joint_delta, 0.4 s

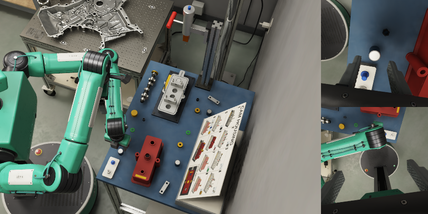R joints 126 15 -78 77 -58 115 -106, 501 -19 524, 0 0 -100, 0 -100 0, 110. L joints 77 15 -82 100 79 -96 153, 514 -30 78, -1 0 -100, 93 -36 0, 46. Torso joints 625. Base. Camera 684 -689 1672, 1 48 -88, 100 -2 1

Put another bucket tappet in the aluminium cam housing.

R500500500501500500500500 L474495474488466526492500 B500500500
